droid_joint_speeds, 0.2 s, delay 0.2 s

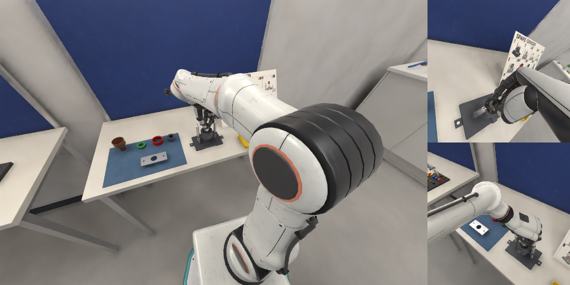R joints -14 -1 107 -56 68 55, 598 33 129, 0 0 -100, 72 -69 0, 3, tips 16 54 175, 34 78 177, 4 79 177, -14 61 79, -31 59 72. Torso joints 364. Camera 19 137 592, 68 -17 -72, -25 -97 0

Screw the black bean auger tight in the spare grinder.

[0.00, 0.00, 0.00, 0.00, 0.00, 0.00, 0.94, 0.000, -0.010, -0.002, -0.001, 0.006, 0.001, 0.003, 0.013, -0.003, 0.000, 0.000, 0.000, 0.000, 0.000, 0.000, 0.000]
